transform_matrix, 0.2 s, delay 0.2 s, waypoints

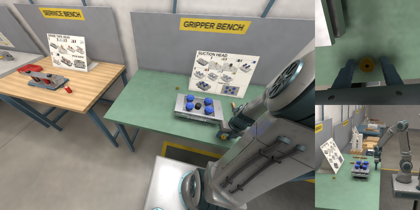R 345 -132 16, 0 0 -100, 0 -100 0, 48. Base. Head 14 49. Camera -1 169 589, 64 16 -75, 25 -97 0
matrix: 1.000 -0.003 -0.002 0.345 -0.003 -1.000 -0.001 -0.132 -0.002 0.001 -1.000 0.016; gripper: 0.048
base: 0.000 0.000 0.000
head: 0.251 0.852

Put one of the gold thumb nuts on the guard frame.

matrix: 1.000 -0.003 -0.001 0.345 -0.003 -1.000 -0.001 -0.132 -0.001 0.001 -1.000 0.017
base: 0.000 0.000 0.001
head: 0.249 0.851
